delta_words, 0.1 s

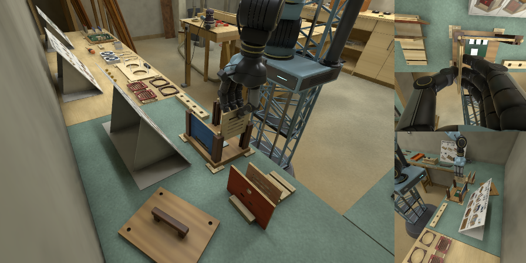R 134 346 557, -4 100 7, -55 -8 83, 1, tips 0 -14 176, 30 10 178, 0 10 178, -30 10 178. Base. Camera 554, 2 62 79, 100 -2 0

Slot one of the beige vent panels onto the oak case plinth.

R down 14 tipaway 0 close 1t500516493i500493497m500491496r500491496 B500500500
